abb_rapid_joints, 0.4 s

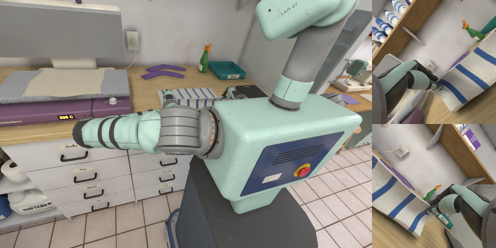R joints 46 57 -67 138 9 -104 121, 466 -153 669, 68 1 -73, 73 1 68, 0, tips 12 33 106, 18 41 105, 3 44 108. L joints 43 59 -63 138 7 -99 118, 469 163 668, 68 -1 -73, -73 2 -68, 0, tips 13 -33 106, 18 -43 106, 3 -43 108. Torso joints 260. Base. Camera -196 339 1133, 69 -31 -66, -30 -95 13
T_ROB_R: MoveAbsJ [46.1,57.0,-66.7,137.7,8.9,-103.6,121.1], vmax, fine, tool0;
T_ROB_R: g_MoveTo 0.0;
T_ROB_R: Set_thumb [11.9,32.8,106.1];
T_ROB_R: Set_index [17.5,41.0,105.1];
T_ROB_R: Set_middle [3.2,43.6,108.0];
T_ROB_L: MoveAbsJ [42.9,58.7,-63.2,137.6,6.8,-98.6,117.8], vmax, fine, tool0;
T_ROB_L: g_MoveTo 0.0;
T_ROB_L: Set_thumb [12.9,-32.9,106.2];
T_ROB_L: Set_index [18.1,-42.6,105.7];
T_ROB_L: Set_middle [2.7,-43.0,107.5];
Set_torso [260.0];
Set_base [0.0,0.0,0.0];

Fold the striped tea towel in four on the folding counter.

T_ROB_R: MoveAbsJ [58.3,59.1,-59.9,128.5,39.8,-94.4,110.6], vmax, fine, tool0;
T_ROB_R: Set_thumb [18.3,77.0,81.6];
T_ROB_R: Set_index [14.8,16.4,90.6];
T_ROB_R: Set_middle [4.8,24.5,96.8];
T_ROB_L: MoveAbsJ [55.7,59.8,-56.7,128.1,39.7,-92.0,106.6], vmax, fine, tool0;
T_ROB_L: Set_thumb [18.5,-76.9,80.6];
T_ROB_L: Set_index [14.0,-16.2,90.4];
T_ROB_L: Set_middle [5.4,-25.7,97.2];
Set_base [-0.1,0.0,0.0];
